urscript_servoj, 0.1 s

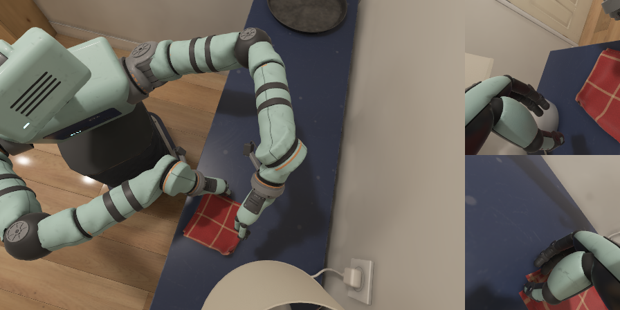R joints 126 14 -77 80 95 -72 64, 507 236 813, -2 -2 -100, 57 82 -3, 23, tips 13 22 104, 18 58 105, 3 57 105. L joints -44 132 84 82 148 -67 -29, 636 261 947, 28 3 -96, -38 92 -8, 34, tips 13 -16 105, 18 -63 105, 4 -63 105. Torso joints 54. Camera 645 183 1525, -27 20 -94, 50 87 4
servoj([2.1936, 0.2479, -1.3390, 1.3898, 1.6650, -1.2542, 1.1101]) # right
rq_move(183) # right
set_thumb([0.013, 0.022, 0.104]) # right
set_index([0.018, 0.058, 0.105]) # right
set_middle([0.003, 0.057, 0.105]) # right
servoj([-0.7675, 2.3043, 1.4736, 1.4393, 2.5749, -1.1773, -0.5129]) # left
rq_move(147) # left
set_thumb([0.013, -0.016, 0.105]) # left
set_index([0.018, -0.063, 0.105]) # left
set_middle([0.004, -0.063, 0.105]) # left
set_torso([0.054])

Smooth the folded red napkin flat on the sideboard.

servoj([2.1920, 0.2456, -1.3429, 1.3895, 1.6709, -1.2589, 1.1095]) # right
rq_move(255) # right
set_thumb([0.017, 0.057, 0.087]) # right
set_index([0.017, 0.033, 0.095]) # right
set_middle([0.004, 0.045, 0.101]) # right
servoj([-0.7648, 2.3027, 1.4742, 1.4409, 2.5745, -1.1790, -0.5107]) # left
rq_move(148) # left
set_middle([0.003, -0.063, 0.106]) # left
